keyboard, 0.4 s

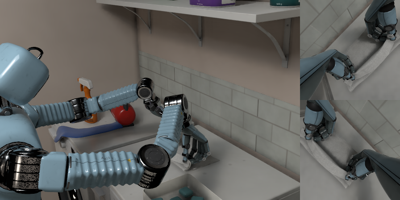R 104 658 1148, -36 89 -27, 72 45 53, 1, tips 16 78 127, 25 94 127, 7 96 127, -11 91 122, -28 93 106. L 24 658 1301, -41 90 -16, -84 -44 -31, 1, tips 16 -77 127, 25 -94 127, 6 -95 127, -11 -90 122, -28 -93 106. Camera 695, -2 34 94, 100 6 0

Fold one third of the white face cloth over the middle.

R> a2 f6 s1 i1 l1 x1 L> a3 f5 s1 i1 l2 x1
